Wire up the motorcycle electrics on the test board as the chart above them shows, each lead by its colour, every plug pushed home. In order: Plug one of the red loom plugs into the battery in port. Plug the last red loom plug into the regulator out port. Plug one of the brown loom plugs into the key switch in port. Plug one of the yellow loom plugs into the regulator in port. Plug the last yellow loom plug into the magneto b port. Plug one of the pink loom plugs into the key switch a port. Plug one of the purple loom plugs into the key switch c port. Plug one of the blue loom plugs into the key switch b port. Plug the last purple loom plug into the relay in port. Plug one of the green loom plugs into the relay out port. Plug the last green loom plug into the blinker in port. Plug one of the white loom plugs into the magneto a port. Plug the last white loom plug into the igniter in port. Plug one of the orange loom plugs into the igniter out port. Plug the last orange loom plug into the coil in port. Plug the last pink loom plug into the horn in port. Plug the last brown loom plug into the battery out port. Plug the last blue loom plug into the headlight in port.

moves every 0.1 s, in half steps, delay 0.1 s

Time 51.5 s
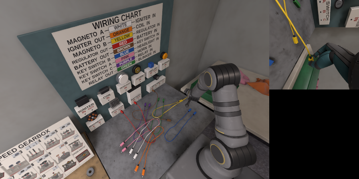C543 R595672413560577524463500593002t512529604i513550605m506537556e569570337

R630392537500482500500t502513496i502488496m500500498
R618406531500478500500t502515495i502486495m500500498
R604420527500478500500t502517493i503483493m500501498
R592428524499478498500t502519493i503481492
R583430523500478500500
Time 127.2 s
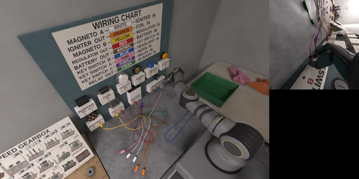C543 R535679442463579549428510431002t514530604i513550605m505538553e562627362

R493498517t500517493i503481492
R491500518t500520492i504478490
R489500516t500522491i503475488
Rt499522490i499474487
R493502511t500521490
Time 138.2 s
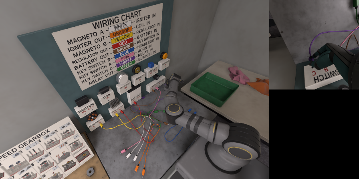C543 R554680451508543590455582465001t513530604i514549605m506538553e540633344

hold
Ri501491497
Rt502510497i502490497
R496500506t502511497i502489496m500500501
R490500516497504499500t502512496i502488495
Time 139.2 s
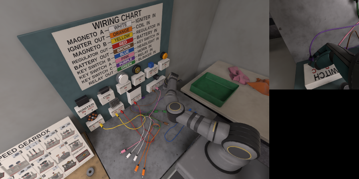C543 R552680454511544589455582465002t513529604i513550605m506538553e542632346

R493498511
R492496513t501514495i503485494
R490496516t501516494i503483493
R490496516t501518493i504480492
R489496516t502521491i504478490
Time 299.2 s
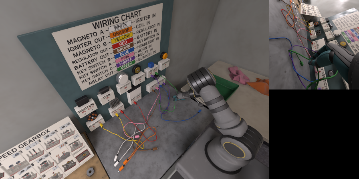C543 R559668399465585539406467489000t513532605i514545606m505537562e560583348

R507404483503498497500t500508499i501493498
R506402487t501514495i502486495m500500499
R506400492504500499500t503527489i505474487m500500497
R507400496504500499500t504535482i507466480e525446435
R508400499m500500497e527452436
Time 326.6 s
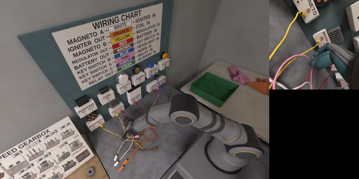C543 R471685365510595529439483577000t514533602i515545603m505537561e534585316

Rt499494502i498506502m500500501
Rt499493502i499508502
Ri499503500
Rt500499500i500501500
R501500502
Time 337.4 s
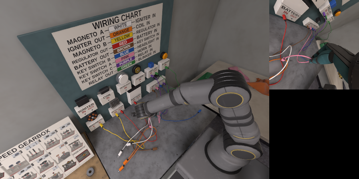C543 R519655356523597495543495590000t512537605i514543606m505538553e558562314

R544558460498514501500
R546554460498512501500
R546550460498510501500
R544544462498510501500
R541538465498510501500
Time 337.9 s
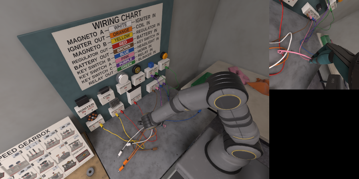C543 R528667348522597492551496586000t512537605i514543606m505538553e556563313

R537530471
R530522477498506501500
R521514487
R511506494
hold
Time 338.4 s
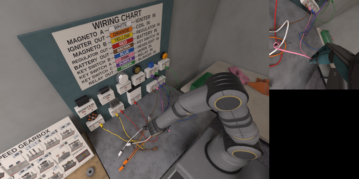C543 R534672342521597490554497584000t512537605i514543606m505538553e556563313

hold
R489490497
R473482496
R458470495
R446464497
R437460500
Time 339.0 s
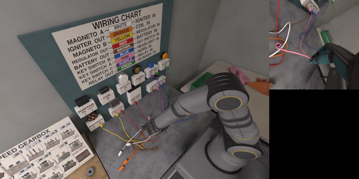C543 R531670342521597490555497584000t512537605i514543606m505538553e556563312

R429458502
R424458506
R423458511
R428454519
R440446528
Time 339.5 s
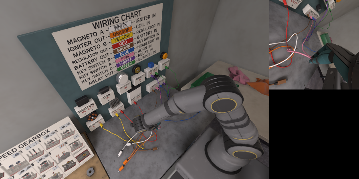C543 R517662342521597490555497584000t512537605i514543606m505538553e553565312

R454436532
R468426532500502500500
R485420524500504500500
R498416520500506500500
R509422514500506500500
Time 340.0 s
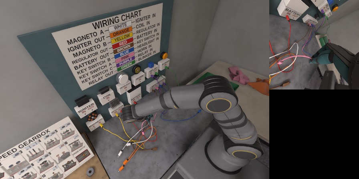C543 R507649348521597490555497583000t512537605i514543606m505538553e552566313

R515428514500506500500
R517442513
R515454512
R509470510500502500500i507469481
hold
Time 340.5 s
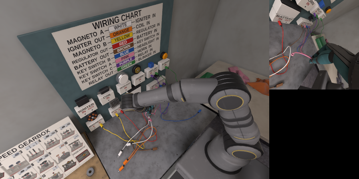C543 R509636350521597489558497581000t512537605i514543606m505538553e557562312

hold
hold
hold
hold
hold
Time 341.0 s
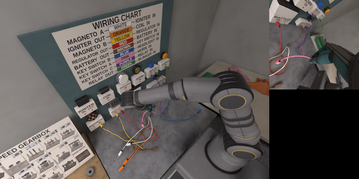C543 R510634351521597489559497581000t512537605i514543606m505538553e558562312

hold
hold
hold
hold
hold
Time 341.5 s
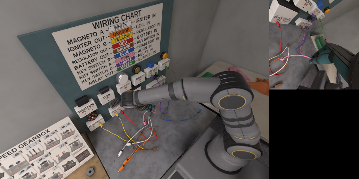C543 R510634351521597489559497581000t512537605i514543606m505538553e558562312

hold
hold
hold
hold
hold
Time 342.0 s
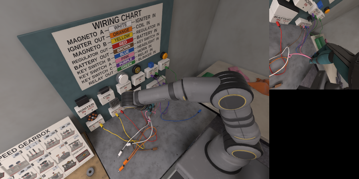C543 R510634351521597489559497581000t512537605i514543606m505538553e558562312

hold
hold
hold
hold
hold
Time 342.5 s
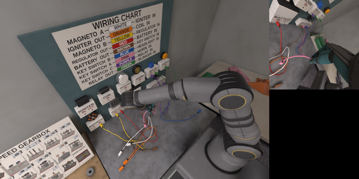C543 R510634351521597489559497581000t512537605i514543606m505538553e558562312

hold
hold
hold
hold
hold
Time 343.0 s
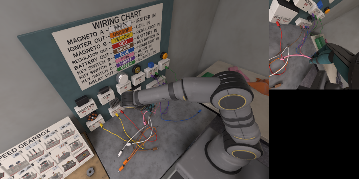C543 R510634351521597489559497581000t512537605i514543606m505538553e558562312

hold
hold
hold
hold
hold
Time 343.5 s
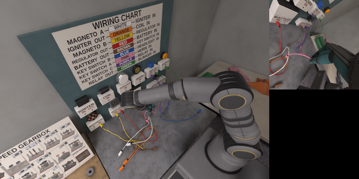C543 R510634351521597489559497581000t512537605i514543606m505538553e558562312

hold
hold
hold
hold
hold
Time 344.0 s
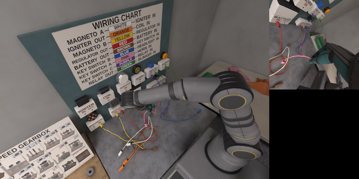C543 R510634351521597489559497581000t512537605i514543606m505538553e558562312

hold
hold
hold
hold
hold
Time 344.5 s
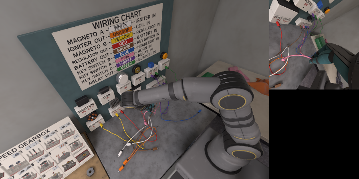C543 R510634351521597489559497581000t512537605i514543606m505538553e558562312

hold
hold
hold
hold
hold
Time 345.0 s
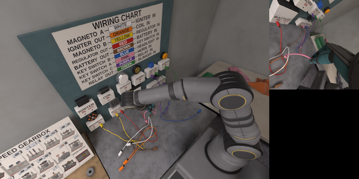C543 R510634351521597489559497581000t512537605i514543606m505538553e558562312

hold
hold
hold
hold
hold
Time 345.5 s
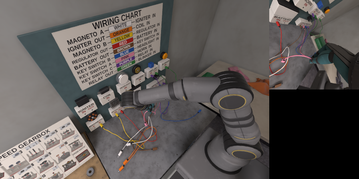C543 R510634351521597489559497581000t512537605i514544606m505538553e558562312

hold
hold
hold
hold
hold
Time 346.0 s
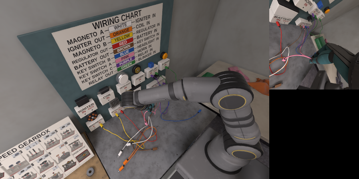C543 R510634351521597489559497581000t512537605i514544606m505538553e558562312

hold
hold
hold
hold
hold
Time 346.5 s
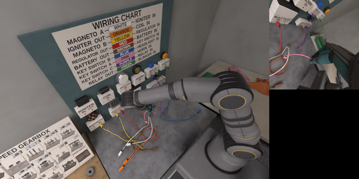C543 R510634351521597489559497581000t512537605i514544606m505538553e558562312

hold
hold
hold
hold
hold
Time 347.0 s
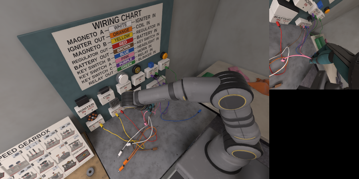C543 R510634351521597489559497581000t512537605i514544606m505538553e558562312

hold
hold
hold
hold
hold
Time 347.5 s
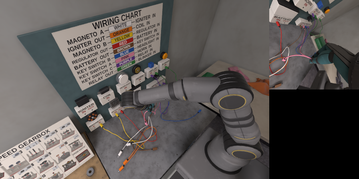C543 R510634351521597489559497581000t512537605i514544606m505538553e558562312

hold
hold
hold
hold
hold
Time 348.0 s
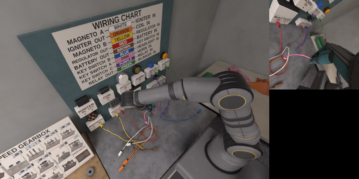C543 R510634351521597489559497581000t512537605i514544606m505538553e558562312

hold
hold
R512500511
R526500521498502501500
R540502533
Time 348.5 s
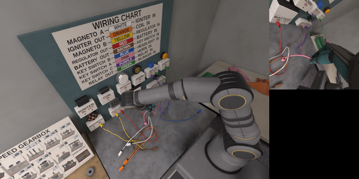C543 R510634351521597489559497581000t512537605i514544606m505538553e558562312

R551504540498504501500
R558506548499504498500
R563512551499506498500
R564520553500506500500
R563530551500508500500
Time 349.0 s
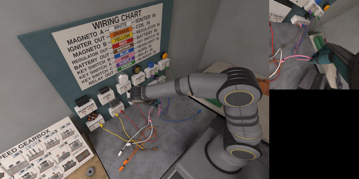C543 R520635358521597487561497580000t512537605i514544606m505538553e563559313

R557544544
R551556540500506500500
R544566530500506500500
R539572523
R539574508
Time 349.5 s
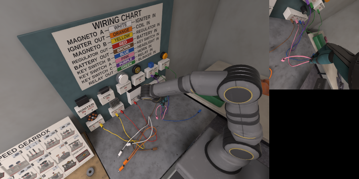C543 R531644367520597486564498577000t512537605i514544606m505538553e565559315

R540574495
R544570479
R547566470
R549558463
R552554460
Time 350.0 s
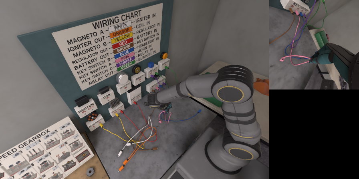C543 R539659365520597486565497576000t512537605i514544606m505538553e563560317

R554554459498502501500
R552556460
R550560460
R547562463
R544564467
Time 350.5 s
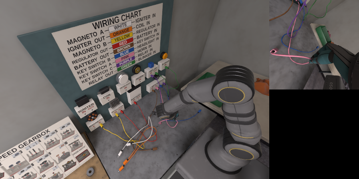C543 R549670357520597486565498576000t512537605i514544606m505538553e562561317

R541566470
R535564474
R529558478
R522550482
R517540488e473522513
